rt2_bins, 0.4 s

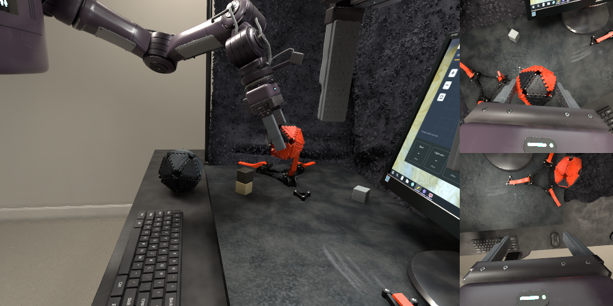R 515 -357 263, 0 0 -100, 0 -100 0, 110. L 601 44 150, 40 -21 -89, -47 -88 0, 78. Camera 398 -507 286, 15 95 -29, 99 -15 4

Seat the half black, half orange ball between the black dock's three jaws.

0 128 128 128 128 128 128 0 153 196 135 128 128 122 96
